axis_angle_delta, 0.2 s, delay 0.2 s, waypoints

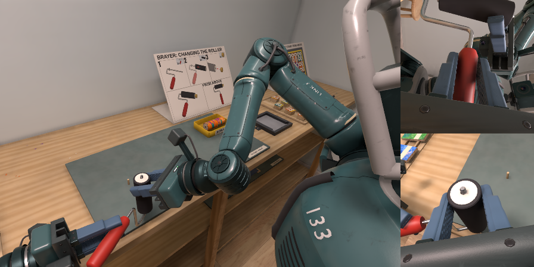R 438 55 936, 84 21 -50, 24 -97 1, 34. L 418 147 904, -41 -91 2, 3 1 100, 24. Base. Camera 160 284 1301, 44 -72 -54, -82 -56 7

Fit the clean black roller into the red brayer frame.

right position: 0.0 0.0 0.0; rotation: 0.33 0.51 0.79 0.6; gripper: 6.2
left position: 0.1 0.1 0.0; rotation: -0.90 0.43 0.03 0.3; gripper: 0.9
base: 0.0 0.0 0.0
